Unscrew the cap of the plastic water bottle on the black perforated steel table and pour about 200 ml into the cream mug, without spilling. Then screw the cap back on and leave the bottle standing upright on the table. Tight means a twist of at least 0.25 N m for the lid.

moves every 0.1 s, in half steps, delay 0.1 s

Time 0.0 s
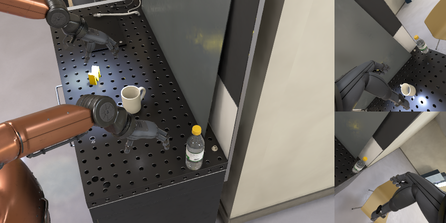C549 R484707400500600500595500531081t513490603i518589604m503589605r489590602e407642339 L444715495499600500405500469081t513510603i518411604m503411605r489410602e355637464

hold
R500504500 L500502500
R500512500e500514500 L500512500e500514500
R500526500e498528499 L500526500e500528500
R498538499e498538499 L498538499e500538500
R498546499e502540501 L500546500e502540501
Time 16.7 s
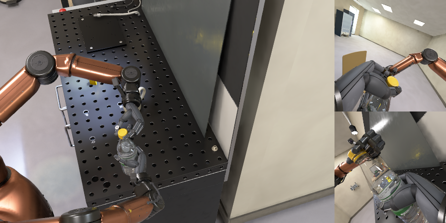C549 R461772442418500557557499582042t511510606i518565605m503562606r489566603e447727351 L464746438446530421417500556012t513482604i514452604m505462559r492466554e393726495

Lt502472490i504522488m500500498r500500498
Lt502469488i505525486m500500498r500500498
Lt503466485i506528482m500500498r500500498
Lt502472490i504524487m500500498r500500498
R497500501498506499500 L498498499500490500500t502474491i504522488r500500498
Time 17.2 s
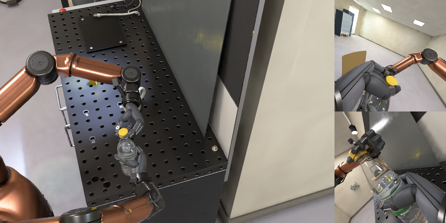C549 R461772442417500556556499583041t513510606i517566605m503562606r489566603e447727351 L464746438446529421417500556010t513479604i514452604m505461555r492466551e393726495

R497500501498512499500 L498498499500478500500t502475491m500501499r500500498
R496498500500522500500 L496498498500462500500m500501499r500499498
R498498499500530500500 L496498498500448500500
R498498499498534499500 L497496501500438500500t503473490i504523488r500499498
R500498500498536499500 L497498501500434500500t504468487i504523487m500502500r500499499
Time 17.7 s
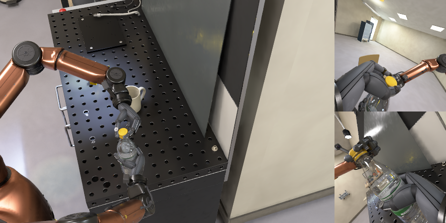C549 R461773443429500570570499571040t513511605i518565605m503562606r489565603e446725347 L464746437473529408404500528010t512480603i515456603m505460553r492465548e382721501

R500498500500540500500e494502458 L497498501500432500500t506464484i505524484
R499498502499540502500 L497500501500432500500t506462482i505525482
R498498499499538502500 L496500500502432501500m500502500
R500498500498538499500 L494500500501432503500t504464483i505524483
R501496503498538499500 L494498500500432500500e500554520
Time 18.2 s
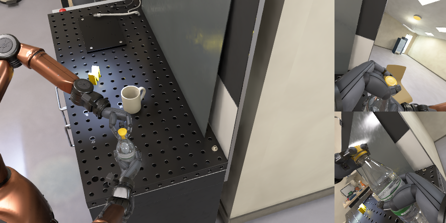C549 R462773443457500590590500543040t513511605i518565605m503562606r489565603e444725337 L466746438531530410405500467007t515479603i515457602m505461551r492464547e363719508

R501496503500538500500 L496498498500434500500
R501496503500536500500 L497498497498434499500
R501496503499536502500 L498498495498434499500e579502472
R503496503499536502500 L498498495500436500500
R503496503500534500500 L500498496500440500500
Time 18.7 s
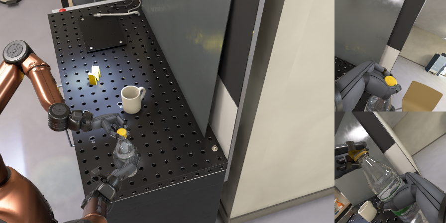C549 R463773444489500599599500511040t512511605i518565605m503562606r489566603e444723340 L466745439577529444441500419008t515479603i515457603m505461551r492464547e372727508

R501496503498528499500 L498498495500452500500e581488447
R501496503497518501500 L498498495500466500500
R500496504500510500500 L500498496498482499500
R501496503500504500500 L500498494498494499500
hold
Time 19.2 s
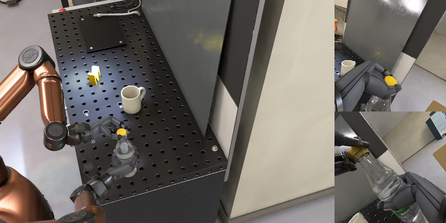C549 R463773444508500600600499492040t512511605i518565605m503562606r489566603e446724346 L466745440591529471470500405007t516479603i515457603m505461551r492464547e389723497

hold
L499496497t500478493i502514493m500500501
L496496498t500498500i500502500
L494496498t500502500i500498500
L494496498t500504500i499497500
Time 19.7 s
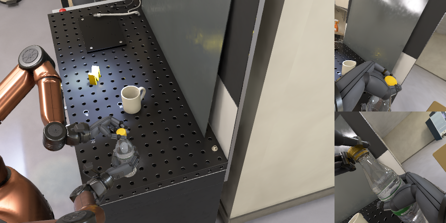C549 R463773444508500600600499492040t512511605i518565605m503562606r489566603e446724346 L466745440591529472470500404010t516480604i515454604m505461551r492464547e389723497

L493496497t500508500i500489500m500501502r500501502
L492496499498502499500t498515500i499478501m500501504r500501504
R502496501501492503500 L496496500498512499500t498509501i499476500m500502506r500502505
R502496501500484500500 L499496502500526500500t498504501i498479499m500501506r500501505
R500496500500474500500 L503498503500546500500i499495500m500500505r500501504e421518554
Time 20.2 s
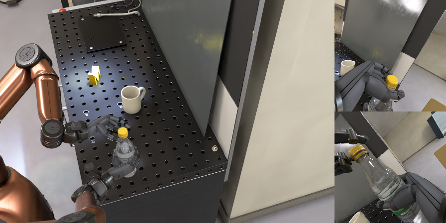C549 R464773444504500600600500496040t513511605i517565605m503562605r489565603e445724346 L464745440589529466465500406034t514493604i514430605m505463556r492466551e386723499

R498496499500466500500m500490497r501492498 L504498506500562500500i499503500m500500504r500500503
R498496499500462500500 L506498507500568500500i500506501m500501503e403534551
R501496498500462500500 L507498505500570500500m500501502r500500501e417526537
R502498496498462499500 L507498503498570499500
R499498497498462499500 L507496503498568499500
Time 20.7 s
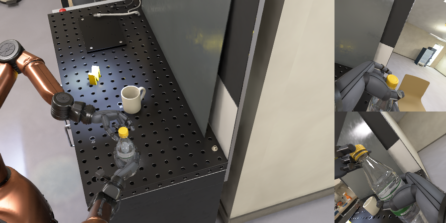C549 R462773444472500596596500528040t514511605i517565605m503562606r489565602e444724338 L465745440556530423420500441033t513492605i513430605m505464562r492466555e364728512

R499498497500464500500 L508496501499566497500
R501498498500464500500 L510494502497566497500m500500501e531430463
R501500498498462499500 L510494502498568499500e557456461
R500498500498460499500 L507496499500572500500e579490466
R498498499500458500500t501530495m501491497 L505498498500574500500
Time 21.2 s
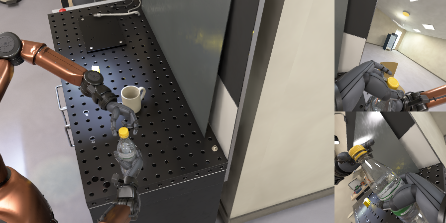C549 R462773443441500581581500559040t514511605i517565605m503562606r489565602e445727336 L465744440501529404400500499032t513492605i513430605m505464563r492466555e366714505

R498498499500460500500 L506500496500572500500
R498500499498464499500 L504500495500566500500
R499498497498472499500 L502498494500552500500
R499498497500482500500 L502498496500534500500
R498498499500492500500
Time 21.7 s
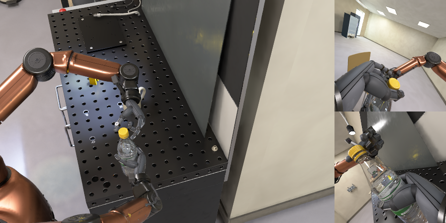C549 R461773442419500558558500581040t513511605i517565605m503562606r489565602e447728347 L465744440449529419415500553032t513492605i513430605m505464563r492466555e391723495

R497496501 L498498499500504500500
hold
L498498499
hold
hold
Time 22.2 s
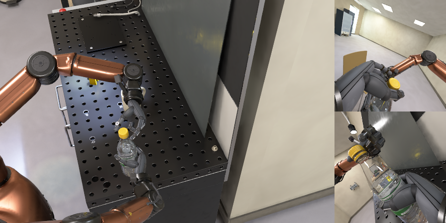C549 R461773442418500557557500582040t513511605i517565605m503562606r489565602e447729349 L465744440446529421417499556032t513492605i513430605m505464563r492466555e395725493

R498496499
hold
hold
L494500498t500499500i500502500
L491502496t500497500i500505500
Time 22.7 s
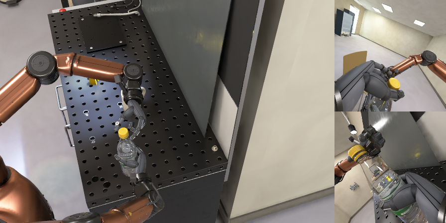C549 R461773442418500557557500582040t513511605i517565605m503562606r489565602e447729348 L465744440446529421417500556032t513492605i513430605m505464563r492466555e395725493

L491502496t500496500
Li500505500
L497500497t499496500i500505500
Lt499496500i500505500
L497500497t500496500i500505500
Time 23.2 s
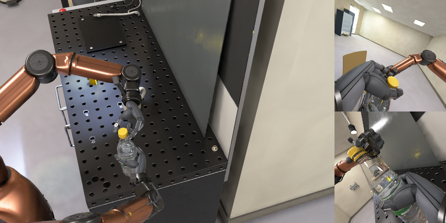C549 R461773442418500557557500582040t512511605i517565605m503562606r489565602e447729348 L464745439446529421417500556024t513487605i513437605m505464562r492466555e393725494

L497500497t500495500i500505500
L495500496t500495500i500505500
L495500496t500498500i500505500
L498500495t500500499i500506500
L498502495i500506500
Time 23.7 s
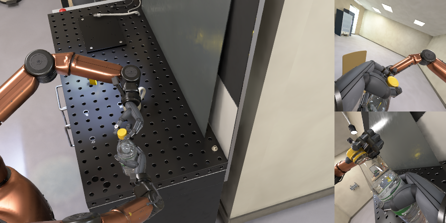C549 R461773442418500557557500582040t511511605i518565605m503562606r489566602e447729348 L463745438446529421417500556017t513483605i513444606m505464562r492466555e393724494

Rr500493499 Li500506500
L497500497500498500500i501506500
R499496502498506499500 L494500498500490500500t500490499i501509497
R499496502498512499500 L494500498500478500500t502474493i504522489m500500498r500500498
R498496499500522500500 L496498500500460500500t504461484i507532479m500500497
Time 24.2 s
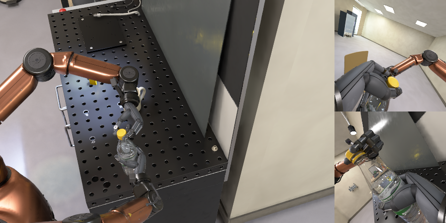C549 R461773442420500559559500580040t510511605i518565605m503562606r489566602e447729348 L463746438451529418414500552014t512484604i513451605m505464561r492466555e392723495

R498496499500530500500 L496498500500448500500t505458481i507533478r500500497
R498496499498534499500 L496498500500438500500m500500498
R500496500498536499500 L496498500500436500500m500500498r500500498
R500498500497536501500t505530495 L496500500500434500500t504461482m500500498r500500498
R498498499497536501500 L496502500502434501500m500500499r500500498
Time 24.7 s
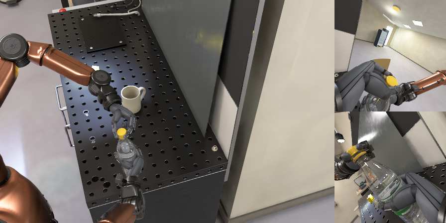C549 R462773443440500580580499560040t510511605i518565605m503562606r489566603e445727339 L464745437498529404400500502010t513480604i514454604m505461556r492466552e372714503

R497496501500536500500 L496502500502434501500
R499496502500536500500 L496502500502434501500m500501499r500500498e476588542
R501496503498536499500t506530495 L497502503499434502500
R499494502498536499500 L497500501500434500500
R499494502498538499500 L496500498500434500500r500499498
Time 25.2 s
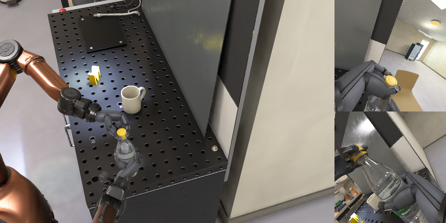C549 R462773444470499595595500530039t510512605i517565605m503562606r489566603e444728333 L465745438553530420417500445009t514479603i514454604m505460553r492466549e363729512

R501494503498538499500 L497500497500434500500e585506468
R501494503498536499500 L499502497500434500500
R501496503498532499500 L499502497500440500500
R501496503497524501500 L497500497500454500500m500502500r500499499
R499496502497518501500 L500498496500468500500
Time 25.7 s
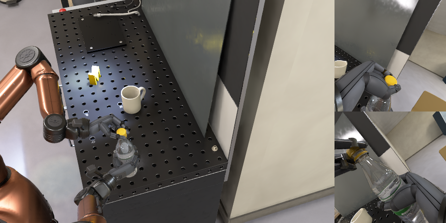C549 R463773444502500600600500498039t511512605i517565605m503562606r489566603e446727341 L466745439587530461460500409009t515478603i514454604m505460553r492465547e383729504

Rt507530495 L499496497500482500500e534502475
R501496503 L499496497
hold
L502498496
hold
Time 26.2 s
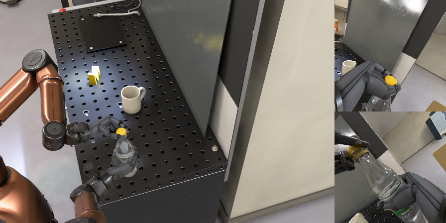C549 R463773444508500600600500492039t512511605i518565605m503562606r489566603e446728343 L466744440591530472470500405009t515478603i514454604m505460553r492464546e390728498

hold
L499494497
R500500500 L499488497
R500502500 L499482502
R500506504497500501500 L495476511498506499500
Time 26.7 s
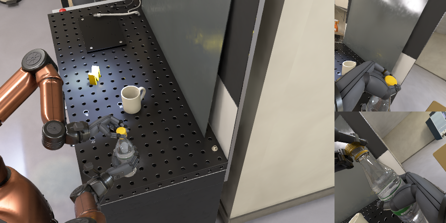C549 R463773444508500600600500492039t513511605i518565605m503562606r489566603e446728343 L466743440591530472470500405008t515478603i514454604m505460552r492464546e390728498

R502506516494502500500 L490472535498514499500t502467485i506528482
R500508530488502497500 L482470560500522500500t501473490i504522488m500501500r500499500
R502510548483502495500 L475470581500530500500t501474490i504521489e361516568
R505512561480504492500 L472468592500536500500t501472489i504523488e339530563
R506512574474504489500t502530495r501493499 L471468596498538499500t501468487i505526485
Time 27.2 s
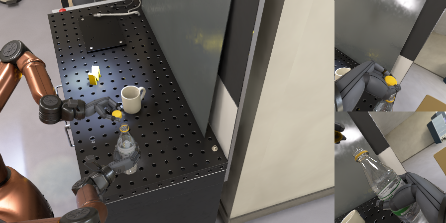C549 R464776452509509599600496491039t515511605i517565605m503561606r489565603e447728350 L461736453584530455453500412009t515479603i514454604m505460552r492463546e369727510

R506512585470504490500 L470468594498538499500t502465484i506529481
R504510578472504490500 L473472580501532498500t503464482i507530479
R506510563473504491500 L479476567501528498500i506530480
R506510552475504492500 L485478557499524497500t502470488i505524486e435398453
R506506544480502492500 L489474552498516495500t500474491i504520490e461352421
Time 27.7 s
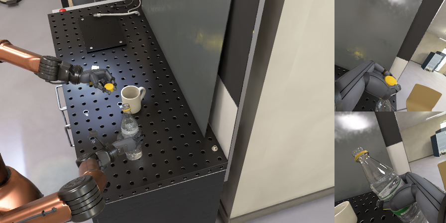C549 R466781472515532594598484490039t514511605i517565605m503561606r489565603e444725371 L454729475567530432429500430008t515478603i514455603m505461551r492463546e334724513

R503504534483502493500 L490482539499514497500t500473490e490360414
R504504528484502496500 L489490526500516500500e507408436
R504506528484502496500t501530495 L489492526499516502500e512448460
R503504529485502494500 L489490532500512500500e513468473
R502508538480502492500 L490488530500512500500e513480484
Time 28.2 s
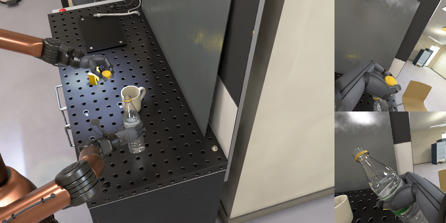C549 R468784481519545587597477491039t514511605i517565605m503561606r489565603e440724382 L451725485557529423420500440009t515479603i514454604m505461552r492463546e330695495

R504514552470504490500 L490486528500514500500e514490493
R505518561464504487500 L493492523500510500500e510496498
R504518558463502485500 L495498513
R506516548465502485500
R506516537466502488500
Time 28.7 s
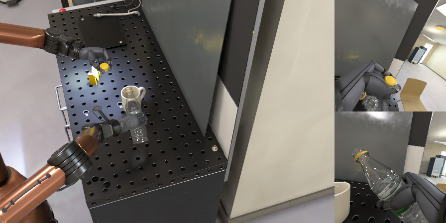C549 R469789495527565571593464498039t513511605i517565605m503561606r489565603e432725398 L448724491551529419416500446009t515479603i514454604m505461552r492463546e333692493

R504516528468502489500
R502512520472502488500 L501498498
R501510513478502491500
R501508507483502493500
R502504505487500495500t502532495i500475494m501488496
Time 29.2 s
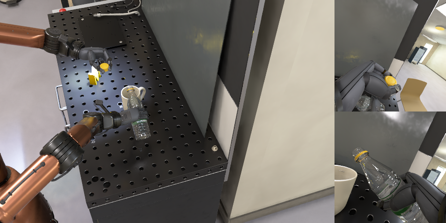C549 R470794501535577553590456506039t513511605i517565605m503561606r489565603e424729409 L449723490551529419416500446009t515479603i514454604m505461552r492463546e333692493

R501502503491500496500t503536489i500471492m501483495
R499500502
Rt503536488i498471492m500482494 Lt499473490i504521489
Rt503536488i497470491m500482493r500493498
hold
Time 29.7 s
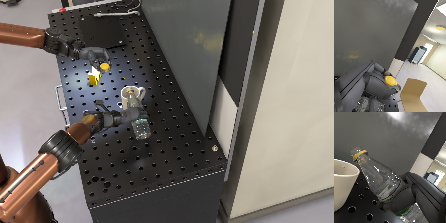C549 R471795502537579549588454508035t513512604i517562605m504558606r489563603e422731412 L449723490551529419416500446009t514479603i514454604m505461552r492463546e333692493

Ri502471491m501483494r501493498
hold
Rt502538488i503471491m501483494
R499496497498500499500
R500494496494500498500
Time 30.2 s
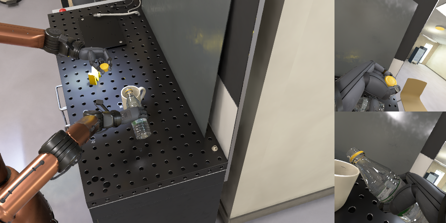C549 R471795502537579549588454508033t513511603i526558604m504555606r490562602e422731412 L449723490551529419416500446009t512479603i514454604m505461552r492463546e333692493

R498492495491500496500t504540488i489474492m500483493r499495499
R498490495488500497500
R498490495486500496500
R498492495484500496500t506541487i490473491m501483493 Lt502473490
R500492496484500496500
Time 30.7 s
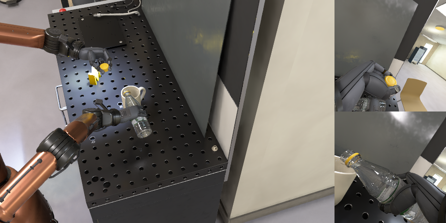C549 R471794501539582541587452512032t510511603i526557605m502554606r490562602e421729412 L449723490551529419416500446009t512479603i514454604m505461552r492463546e333692493

R500490496486500496500
R500488496488500497500i497470489r501495499
R499486497490500498500
R499486497491500496500
R499488497493500497500
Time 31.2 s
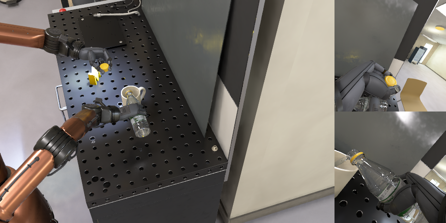C549 R471792500542585532585451518032t512511603i521559605m502553606r490560602e419727413 L449723490551529419416500446009t513479603i514454604m505461552r492463546e333692493

R500490500493500497500 Lt503473490
R500490500492500499500
R498490499494500500500
R499490497496500498500
R499492497494500498500
